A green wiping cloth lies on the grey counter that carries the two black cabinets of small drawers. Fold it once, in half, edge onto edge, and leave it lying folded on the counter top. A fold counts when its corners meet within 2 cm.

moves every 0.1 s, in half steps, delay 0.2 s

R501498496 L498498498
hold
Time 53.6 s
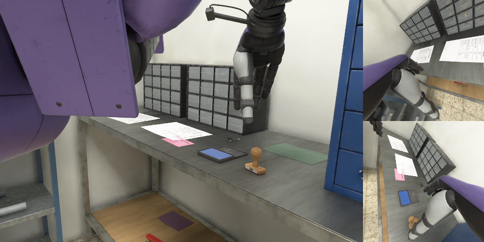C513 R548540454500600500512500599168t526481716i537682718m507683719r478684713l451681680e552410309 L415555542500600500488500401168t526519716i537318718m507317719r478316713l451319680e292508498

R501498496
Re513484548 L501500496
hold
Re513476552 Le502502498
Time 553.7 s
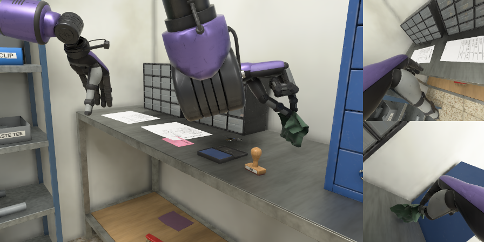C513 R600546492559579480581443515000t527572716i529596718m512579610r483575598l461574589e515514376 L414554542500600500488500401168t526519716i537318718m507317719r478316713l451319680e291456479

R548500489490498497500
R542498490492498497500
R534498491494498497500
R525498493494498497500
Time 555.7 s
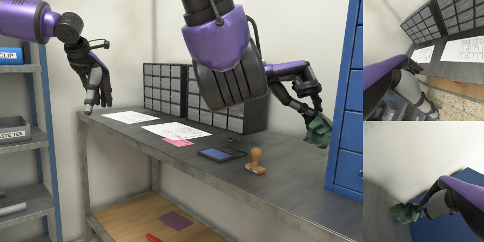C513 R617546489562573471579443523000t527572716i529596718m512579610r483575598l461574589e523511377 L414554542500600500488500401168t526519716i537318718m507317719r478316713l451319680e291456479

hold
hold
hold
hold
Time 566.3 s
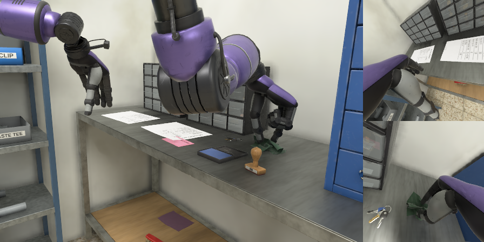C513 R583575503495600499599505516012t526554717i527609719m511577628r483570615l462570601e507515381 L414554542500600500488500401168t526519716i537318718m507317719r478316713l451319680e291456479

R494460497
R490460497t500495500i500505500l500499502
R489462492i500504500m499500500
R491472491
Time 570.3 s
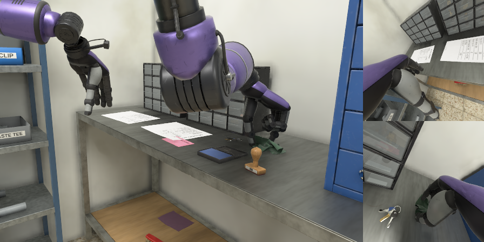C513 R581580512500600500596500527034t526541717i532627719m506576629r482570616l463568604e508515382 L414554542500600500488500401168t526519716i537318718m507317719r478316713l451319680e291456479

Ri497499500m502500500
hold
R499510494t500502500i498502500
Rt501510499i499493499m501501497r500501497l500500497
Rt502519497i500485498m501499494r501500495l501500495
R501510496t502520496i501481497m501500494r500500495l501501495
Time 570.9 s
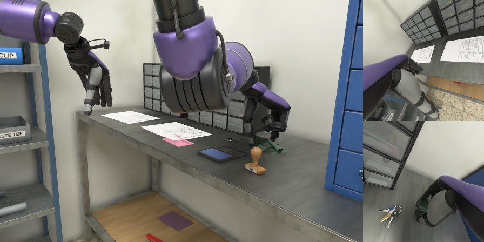C513 R581580512500600501596500527033t526542717i529628719m509576629r482570616l463568604e508515382 L414554542500600500488500401168t526519716i537318718m507317719r478316713l451319680e291456479

Rm501500494r500500495l502501496
R496508497t500502500i499496500m501500494r500501495l501501496
Rt499496502i498503501m501500495r500501495l501501496
R497508495t499494503i498505502m500500495r500501495l500501496
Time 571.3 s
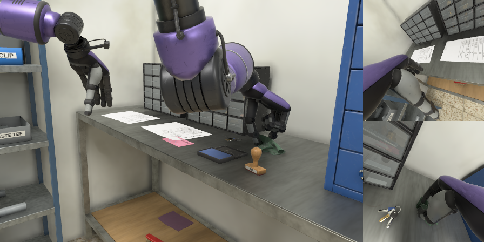C513 R581581511500600500596500526004t528563713i529610716m511576621r483570609l463570598e508515382 L414554542500600500488500401168t526519716i537318718m507317719r478316713l451319680e291456479

Rt499495502i498506502m500501495r500501495l500501496
Rt499494502m500502497r499502497l500501497
Rm500501501r499502499l501500500
R499510496500502502500m500500505r499501503l501499503
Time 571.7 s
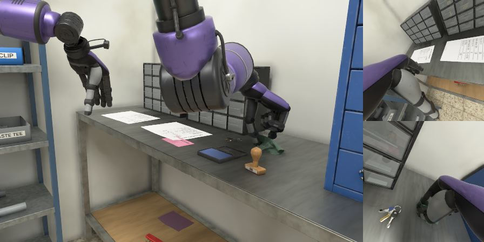C513 R581580512500600501596500527009t527559716i528612717m511576614r483571602l462571592e508515382 L414554542500600500488500401168t526519716i537318718m507317719r478316713l451319680e291456479

R499510496499504504500t499495502i499505502m500500504r500500503
R499510496498504502500t500492502i499507502m500499505r500499503l501499503
R499508496498504502500t500488501i499507501m500500509r500497506l500499503
Rt500483500i499513501m499500509r500496507l500499503
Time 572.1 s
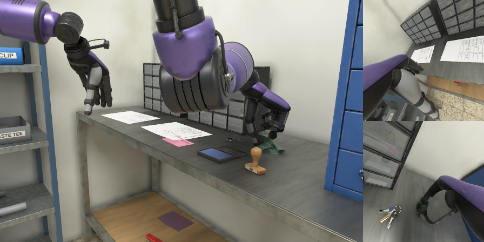C513 R581580512499600501597501525013t526556717i527613718m511576617r482572605l463570595e508514383 L414554542500600500488500401168t526519716i537318718m507317719r478316713l451319680e291456479

R501510494498504500500t500490500i499506501m499501508l500499503
Rt500487500i499514501r500500504l500500503
R501508496500502502500i498512502m500500503l501500503
R501508496500502502500t500487500i498516501r500502502l501500503
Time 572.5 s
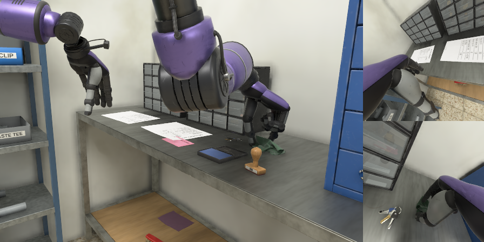C513 R581580512499600501597501523029t526542717i527619718m511576627r483568612l462569599e507514384 L414554542500600500488500401168t526519716i537318718m507317719r478316713l451319680e291456479

Rt500491500i499515501r500502502l501500503
R503510494498502502500t500497501i499516501r500501501
R503508494498504502500t500499500i499514500l500499502
R503508494t500501500i499512500
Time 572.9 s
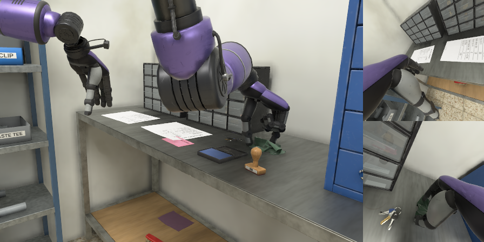C513 R581580512500600501598500522050t526528717i526632719m511576630r483570616l463569603e507514384 L414554542500600500488500401168t526519716i537318718m507317719r478316713l451319680e291456479

Rt500498500i500509500
R505508495l501500500
R505508495500502502500t500496500i500506500
R505506497t500496500i500504500
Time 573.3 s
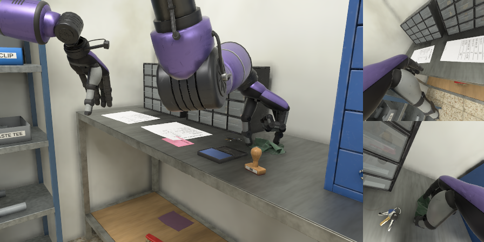C513 R581580512500600501598500520055t526527717i526643719m511576630r483570616l462568604e506514384 L414554542500600500488500401168t526519716i537318718m507317719r478316713l451319680e291456479

R505506497500502502500t500494500i500505500
Rt500494500
R503506494498502502500t500493500i500506500
R505506495t500494500i500504500
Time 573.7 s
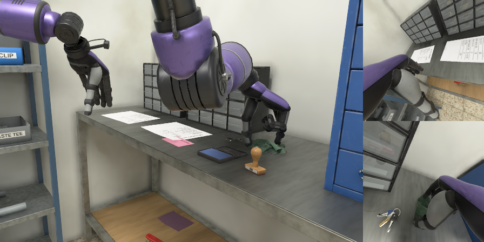C513 R582580512499600501598500519063t526522717i526646719m511576630r483570616l463568604e507514385 L414554542500600500488500401168t526519716i537318718m507317719r478316713l451319680e291456479

R505506497500502502500t500494500i500505500
R505506497500502502500
R505506495t500495500i500506500
hold
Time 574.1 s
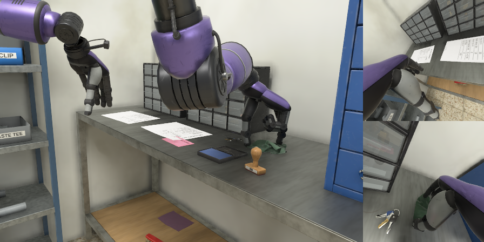C513 R583580511500600500598500518071t526515717i526649719m511576630r483570616l463568604e507514385 L414554542500600500488500401168t526519716i537318718m507317719r478316713l451319680e291456479

R505506497500502502500t500495500i500506500
R505506497
R505506497t501495500i501506500
R505504495500502502500t501497500
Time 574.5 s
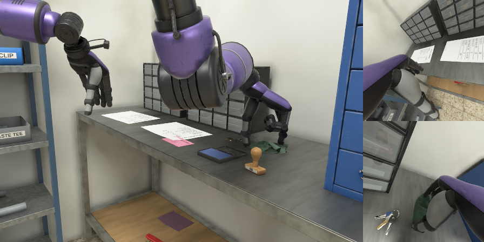C513 R583580511500600501598500517078t526510717i526653719m511576630r483570616l463568604e507514386 L414554542500600500488500401168t526519716i537318718m507317719r478316713l451319680e291456479

R505504495t501496500i500506500
R505504497
R506504497t500496500i499505500
R506504497i500504500
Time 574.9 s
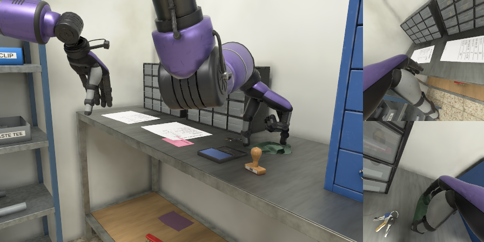C513 R584580511500600501599500516085t527506717i527658719m511576630r483570616l463568604e507514386 L414554542500600500488500401168t526519716i537318718m507317719r478316713l451319680e291456479

R506504497500502502500t500495500i500505500
R505504497
R505504497t500495500i500506500
R505504495t500498500
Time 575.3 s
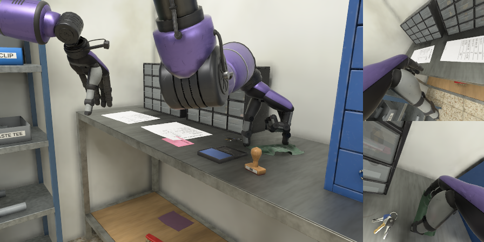C513 R585580511500600501599500516091t527502718i526662720m511576630r483570616l463568604e508513386 L414554542500600500488500401168t526519716i537318718m507317719r478316713l451319680e291456479

R507504495500502502500t500497500i500505500
R506502497i500504499
R505500497t500504501i500497501m500500499r500500499l500500499
Rt500510501i500490501m500500495r500501496l500501496
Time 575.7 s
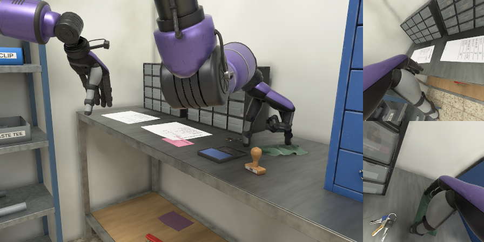C513 R587581511500600501599500515098t527498718i526668719m511576630r483570616l463568604e508513386 L414554542500600500488500401168t526519716i537318718m507317719r478316713l451319680e291456479

Rt499500500i500499500m500501500r500500501l500500501
Rt499503500i500495500m500500499r499500500l501500500
Rt500508500i500490501m500500495r500501495l501501496
R498496498500500500500t500496500i500501500m500500502r500500501l501500501
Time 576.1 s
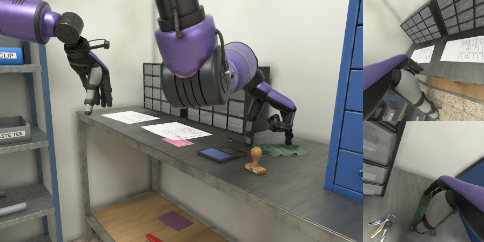C513 R587580511500600500599500515093t526501718i526665720m511576628r483570615l462568603e508513387 L414554542500600500488500401168t526519716i537318718m507317719r478316713l451319680e291456479

R498490498t500492499i500505499m500500504
R498484498500500502500r500500504l500500503
R500474498t500498500i500502500l500500501
R500470498
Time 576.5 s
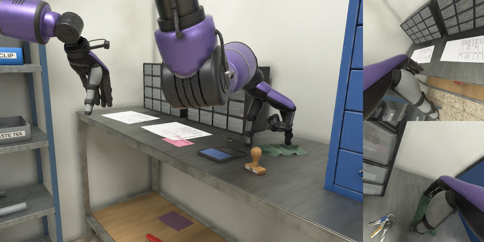C513 R587580511500600500599500515095t526499718i526665720m511576629r483570615l463568604e508513387 L414554542500600500488500401168t526519716i537318718m507317719r478316713l451319680e291456479

R500468498
R500468498
R500466498
R500472498
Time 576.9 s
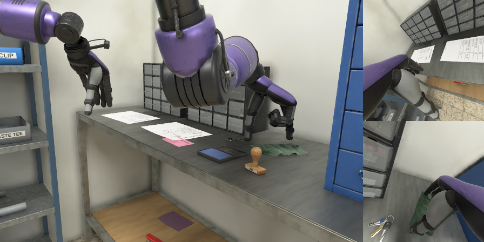C513 R587573511499600501599501515098t526497718i526667720m511576630r483571616l463568604e509513387 L414554542500600500488500401168t526519716i537318718m507317719r478316713l451319680e291456479

R500482498
hold
hold
hold
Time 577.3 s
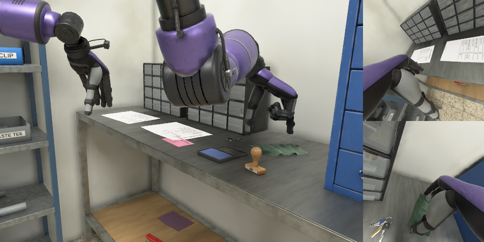C513 R587569511499600501599501515098t526497718i526667720m511576630r483571616l463568604e509512388 L414554542500600500488500401168t526519716i537318718m507317719r478316713l451319680e291456479

R502498488t500501500i500498500
R505500477t500502500i500497500m500500499r500500499l500500499
R512502461m500500501r499500500l501500500
R515504454t500503500i500496500m500500501
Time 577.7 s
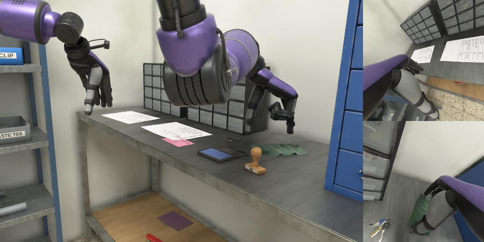C513 R588569509499600500599501515096t526498718i526665720m511576630r483571616l463568604e509513386 L414554542500600500488500401168t526519716i537318718m507317719r478316713l451319680e291456479

R515504450i500496500
R515508450t500503500i500496500
R515508450498500500500t500502500i500496500
R515510452t500506500i500496500m500500499e516498488
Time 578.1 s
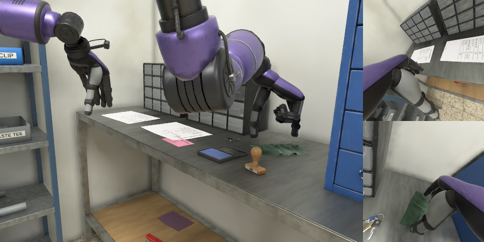C513 R591570500499600501599501515091t526501718i526660720m511576631r482570616l463568604e510515377 L414554542500600500488500401168t526519716i537318718m507317719r478316713l451319680e291456479

R512510457t500502500i500496500
R511512465t500505500i500496500
R505512477t500502500i500496500
R504512486
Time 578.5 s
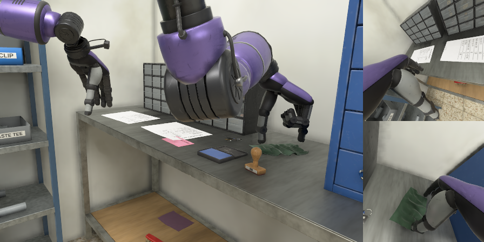C513 R593572492500600500599500515084t526506718i526656720m511576630r482570616l463568604e511516371 L414554542500600500488500401168t526519716i537318718m507317719r478316713l451319680e291456479

Rt500502500
R499502496
Rt500502500
Rt500503500
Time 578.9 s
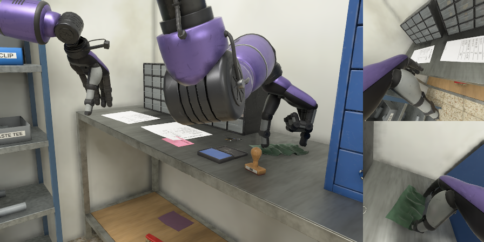C513 R595574489499600500599501515079t526509718i526652720m511576630r482570616l463568604e511517368 L414554542500600500488500401168t526519716i537318718m507317719r478316713l451319680e291456479

Rt500502500i500496500m500500499r500500499l500500499
R500502498t500502500
R501508494500498500500t500500499i500499500
R501514492t500498500i500504500m500500501l501500500
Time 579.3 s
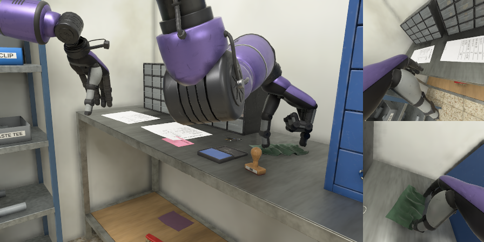C513 R594574488499600500599501515076t526511718i526651720m511576629r482570616l463568604e511517368 L414554542500600500488500401168t526519716i537318718m507317719r478316713l451319680e291456479

R501516494t500497500i500506500r500500501l501500501
R499516496
R498512498
R498508498
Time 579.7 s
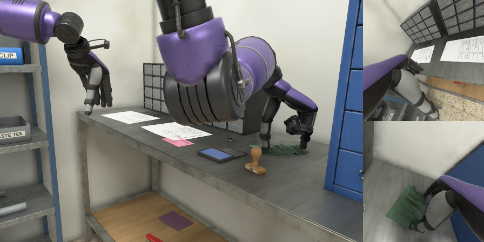C513 R595578488499600499599501516079t526509718i526654720m511576630r482570616l463568604e511517367 L414554542500600500488500401168t526519716i537318718m507317719r478316713l451319680e291456479

hold
hold
hold
Rt500498500i500502500
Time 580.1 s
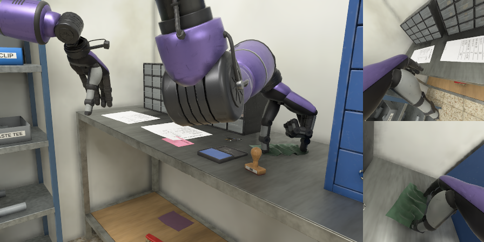C513 R595579488499600500599501516080t526509718i526655720m511576630r482570616l463568604e510517367 L414554542500600500488500401168t526519716i537318718m507317719r478316713l451319680e291456479

R500502498
R500506498
R501506496
R498504498
R498504498t500503500i500497500m500500498r500500498l501500499
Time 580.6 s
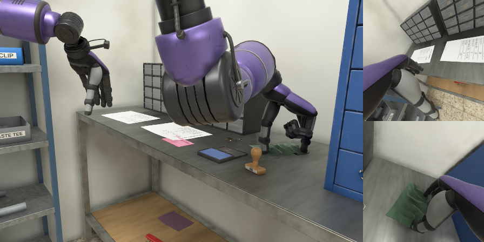C513 R595580488500600500599500516083t526508718i526656720m511576630r482570616l463568604e510517367 L414554542500600500488500401168t526519716i537318718m507317719r478316713l451319680e291456479

R498504498t500505500i500495500m500499494r500500495l501501495
Rr500500495
R501506496m500500494r500500495l501501496
R501506494m500500494r500501495l501501496
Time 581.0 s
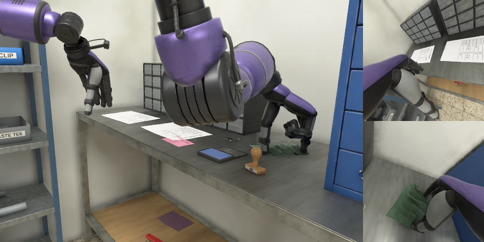C513 R595580488500600500599500516078t526510718i526654719m511576625r482570611l463569600e510517367 L414554542500600500488500401168t526519716i537318718m507317719r478316713l451319680e291456479

R501506492m500501496l500501497
R503508490500502502500m500501500r500502498l500500499
R504508486t500501500i500499500r500501501l501500501
R504508482500504500500t500498500i500502500m500500505r500500503l501500503
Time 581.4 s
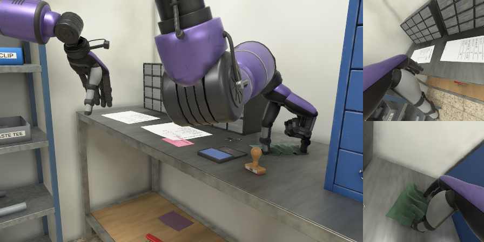C513 R595580487500600500599500516077t526511718i526652719m511576620r483571607l462570596e510517367 L414554542500600500488500401168t526519716i537318718m507317719r478316713l451319680e291456479

R507508479t500494500i500506500m500499508r500500504l500499503
R509508479t500492500i500508500m500500508r500500504l500499503
R512508475500502502500m500500505r500500504l500500503
R512506471t499493500i499508500r500500504l501500503
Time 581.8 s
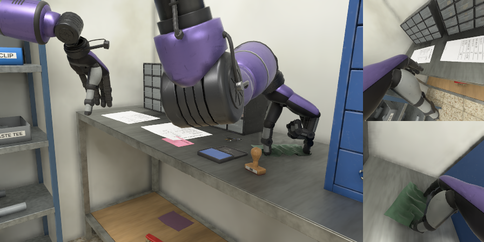C513 R597580485500600500599500514085t527506718i527657720m511576628r483571611l462569600e510518365 L414554542500600500488500401168t526519716i537318718m507317719r478316713l451319680e291456479

R514506470498504500500t499492500i499508500r500499503
R515506468t499493500i499507500l501499502
R517504466t500494499i500507499
R519500462500502500500
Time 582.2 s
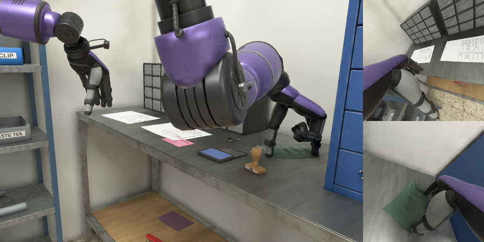C513 R599581480500600500599500513098t526497718i526666720m511576630r483571615l463569603e511518362 L414554542500600500488500401168t526519716i537318718m507317719r478316713l451319680e291456479

R517496466t500495499
R511496479
Rt500501500i500499500
Rt500504501i500497501
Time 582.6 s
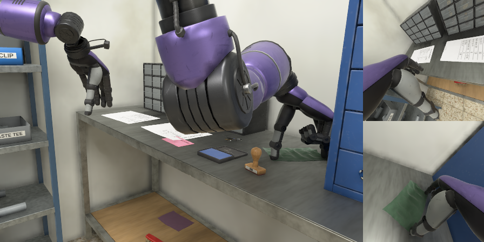C513 R603580473500600501599500512106t526492717i526672719m511576630r483570616l463568604e511518357 L414554542500600500488500401168t526519716i537318718m507317719r478316713l451319680e291456479

Ri500496501
R501496496500500500500t500501501i500499501
R499488496
R498480498
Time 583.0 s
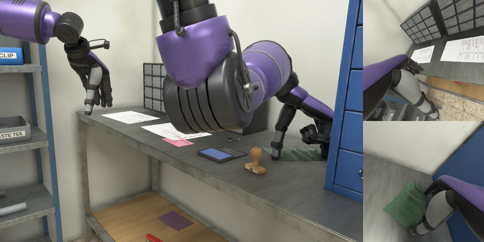C513 R603580473500600500599500512101t526495718i526669720m511576630r483570616l463568604e512518357 L414554542500600500488500401168t526519716i537318718m507317719r478316713l451319680e291456479

R498474498
R500470498
R500468498
R500466498
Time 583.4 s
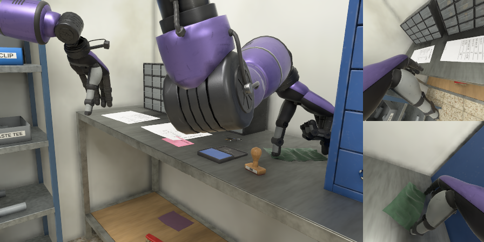C513 R603576473500600500599500512102t526494718i526670720m511576630r483570616l463568604e512518357 L414554542500600500488500401168t526519716i537318718m507317719r478316713l451319680e291456479

R500468498
R500472500
R498484498
R498496498
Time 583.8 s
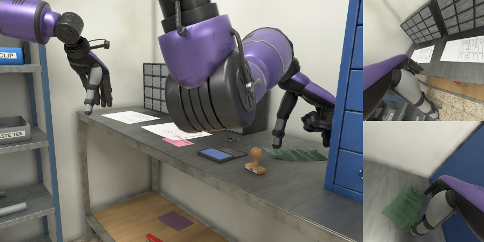C513 R603569473500600501599500512102t526494718i526670720m511576630r483570616l463568604e513518358 L414554542500600500488500401168t526519716i537318718m507317719r478316713l451319680e291456479

hold
hold
Rt500499500i500501500
R500500500t500503500i500497500m500500499r500500499l500500499
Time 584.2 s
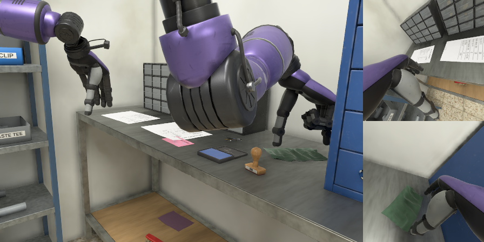C513 R603568473500600500599500512102t526494718i526670720m511576630r483570616l463568604e513518358 L414554542500600500488500401168t526519716i537318718m507317719r478316713l451319680e291456479

R499500504500502500500t500502500i500498500m500501500r499500500l500500501
R499502506t500503500i500497500m500500501l500500501
R497502506t500503500i500497500m500500501
R497502504l501500500
R497500504t500503499i500498499
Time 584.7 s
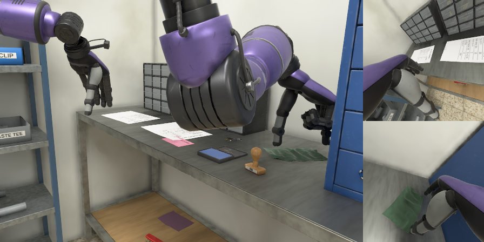C513 R603569475499600500599501511099t526497718i526667720m511577630r482570616l462568604e513517360 L414554542500600500488500401168t526519716i537318718m507317719r478316713l451319680e291456479

R499500504500502500500t500502499i500498499
R499500506t500504500i500497500
R499500506t500506500i500494500
R499502506t500506500i500494500
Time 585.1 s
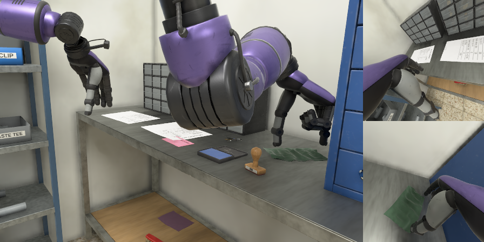C513 R603569476499600500600501510092t526501717i526663719m511576630r482570616l463568604e513517362 L414554542500600500488500401168t526519716i537318718m507317719r478316713l451319680e291456479

R499502504t500505500i500495500
R497502506t500505500i500494500
R497502506t500505500i500494500m500500498r500500499l500500499
R497502506500502500500t500512500i500488500m500499494r500501495l501501496
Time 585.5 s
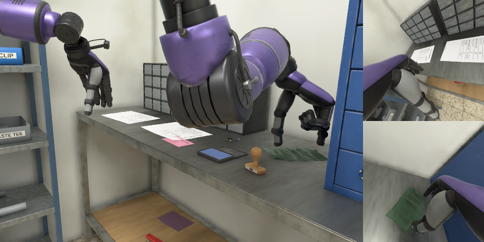C513 R603570478499600500600501510083t526508718i526657719m511576630r482570616l463568604e513517363 L414554542500600500488500401168t526519716i537318718m507317719r478316713l451319680e291456479

R499502504t500505500i500495500m500500501r501500500l501500500
R499500506t499500500i500499500m500500502r500500502
R497502506t500504500i500495500m500501501r500500501l500500501
R497502506t500503500i500497500m500500501r500500501l500500501
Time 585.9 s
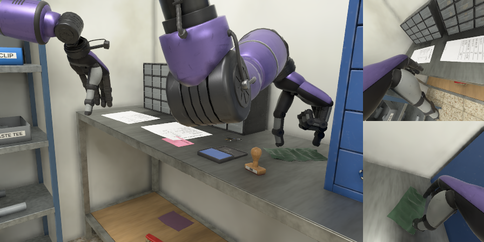C513 R602571479499600499600501509067t526517718i526646719m511576629r483570614l463569603e513517365 L414554542500600500488500401168t526519716i537318718m507317719r478316713l451319680e291456479

R497502504t500504500i500496500m500500499r500500499l501500500
R499500504502502500500t501511500i501489500m500500496r500501496l501500497
R499502504t500504500i500495500m500500501r500500501l500500501
R499502504t500503500r500500502l500500502
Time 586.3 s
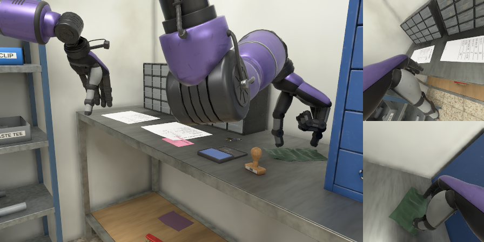C513 R602571481499600499600501509064t526519718i526643719m511576629r483570615l463568604e512517366 L414554542500600500488500401168t526519716i537318718m507317719r478316713l451319680e291456479

R497502506t500502500i500497500m500500502r500500501l500500501
R497502506t500502500i500498500m500500501r500500501l501500500
R497504504t500503500i500496500m500500499r500500499
R497504504500502502500t500510499i500490499m500500496r500500496l501500497
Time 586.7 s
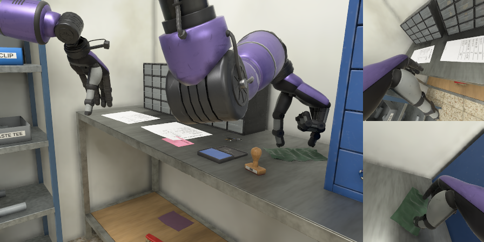C513 R602572483499600500600501508053t527527718i527635719m511576630r483571615l462569604e512517368 L414554542500600500488500401168t526519716i537318718m507317719r478316713l451319680e291456479

R499502504t500505500i500496500m500501500r499500500l500500501
R499500506t500504500i500499500m500500502r500500502l500500501e512490532
R497502504t500502500i500497500m500500501r500500501l500500501
R498504502t500510499i501488499m500500495r500501496l501501496
